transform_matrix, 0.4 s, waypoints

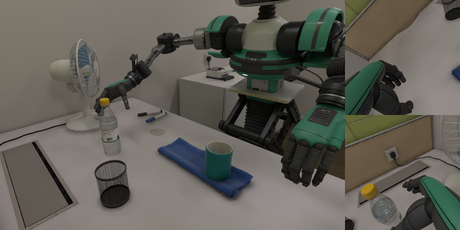R 629 -291 162, 54 58 -61, 73 -69 0, 96, tips 15 -13 123, 22 105 124, 4 106 126, -13 107 122, -28 105 102. L 533 330 161, 0 0 -100, -100 9 0, 42, tips 15 -18 124, 21 -75 125, 4 -75 125, -13 -75 122, -27 -78 109. Camera 957 419 441, -61 -68 -39, -73 68 -3
right matrix: 0.423 0.728 0.540 0.629 0.444 -0.686 0.576 -0.291 0.790 -0.004 -0.613 0.162; gripper: 0.096; thumb: 0.015 -0.013 0.123; index: 0.022 0.105 0.124; middle: 0.004 0.106 0.126; ring: -0.013 0.107 0.122; little: -0.028 0.105 0.102
left matrix: -0.092 -0.996 -0.001 0.533 -0.996 0.092 0.000 0.330 0.000 0.001 -1.000 0.161; gripper: 0.042; thumb: 0.015 -0.018 0.124; index: 0.021 -0.075 0.125; middle: 0.004 -0.075 0.125; ring: -0.013 -0.075 0.122; little: -0.027 -0.078 0.109

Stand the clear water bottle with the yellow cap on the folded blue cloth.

right matrix: 0.420 0.727 0.543 0.672 0.439 -0.686 0.579 -0.243 0.794 -0.005 -0.608 0.142; index: 0.022 0.105 0.125; middle: 0.004 0.107 0.126
left matrix: -0.092 -0.996 -0.002 0.534 -0.996 0.092 -0.001 0.331 0.001 0.001 -1.000 0.160; middle: 0.004 -0.076 0.125; little: -0.028 -0.077 0.109
